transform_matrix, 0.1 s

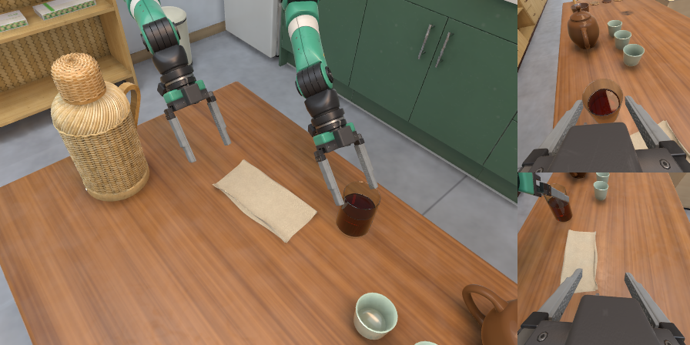R 285 63 147, 39 49 -78, 81 -59 4, 80. L 289 385 105, 53 52 -67, 70 -72 0, 80. Base. Camera 832 309 709, -66 -16 -73, -25 97 1
right matrix: 0.438 0.809 0.393 0.285 0.648 -0.587 0.486 0.063 0.623 0.042 -0.781 0.147; gripper: 0.080
left matrix: 0.478 0.698 0.533 0.289 0.468 -0.716 0.518 0.385 0.743 0.002 -0.669 0.105; gripper: 0.080
base: 0.000 0.000 0.000

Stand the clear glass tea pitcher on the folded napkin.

right matrix: 0.438 0.809 0.392 0.286 0.648 -0.586 0.486 0.063 0.623 0.041 -0.781 0.147
left matrix: 0.479 0.699 0.531 0.305 0.469 -0.715 0.518 0.399 0.742 0.001 -0.670 0.073
